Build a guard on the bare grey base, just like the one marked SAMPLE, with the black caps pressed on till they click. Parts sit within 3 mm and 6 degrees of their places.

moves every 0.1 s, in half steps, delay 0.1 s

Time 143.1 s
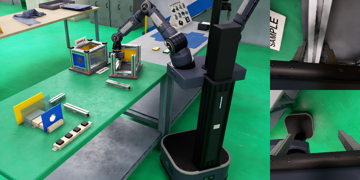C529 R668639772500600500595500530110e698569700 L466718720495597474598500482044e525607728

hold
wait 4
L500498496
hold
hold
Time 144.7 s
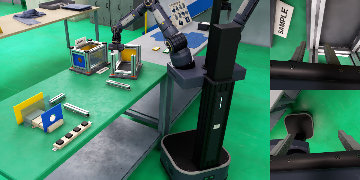C529 R668639771500600500595500530110e698569700 L466699720495597474598500481044e531597724

L500406498e524458474
L502408500e522462474
L502416498e520468476
L500432498
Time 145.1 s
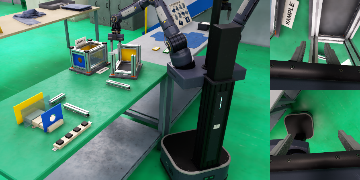C529 R668639771500600500595500530110e698569700 L466681720495597474598500481044e536588719

L500454498
L502476498
hold
hold
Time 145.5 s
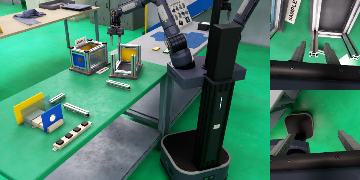C529 R668639771500600500595500530110e698569700 L466672720495596474598500482044e538584715

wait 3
B497503498
B491508495
B483514491
B477520488
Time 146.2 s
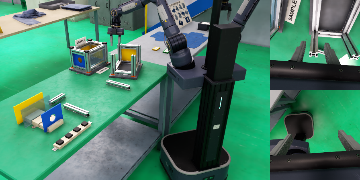C529 R668639769500600500596500530110e697569695 L466672719495596474598500481044e537584712

B470525484
L498500498 B464531481
B460535478
B455540476
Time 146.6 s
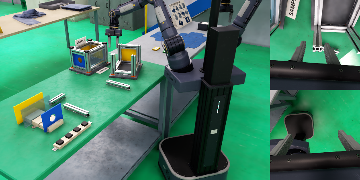C529 R666639753500600500597500526110e693569680 L462672711494596474597500477044e534584703

B452542474
B448545472
B446548470
B444550470
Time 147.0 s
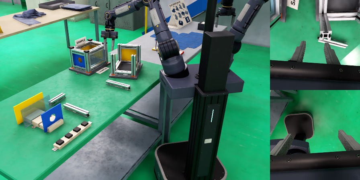C529 R661639726500600500598500519110e683569652 L455672700492596475595500470044e526584686

B444550470
B444549470
B447547471
B449545472
